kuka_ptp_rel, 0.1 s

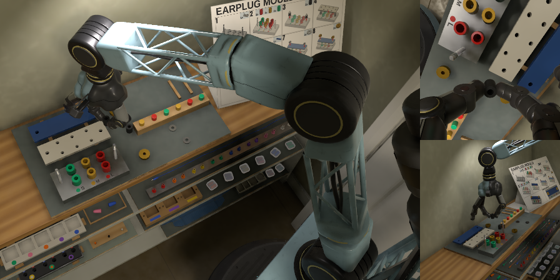R joints -1 21 16 91 -6 69 8, 703 148 125, 0 0 -100, 99 16 0, 12, tips 0 -18 175, 30 94 176, 0 17 177, -30 95 176. Torso joints 260. Camera 187 508 1108, 25 -44 -86, -74 -66 12

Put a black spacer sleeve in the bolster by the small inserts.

PTP_REL {A1 -1.33, A2 0.31, A3 -0.49, A4 -0.72, A5 0.11, A6 0.38, A7 4.50}
GRIP(0.0)
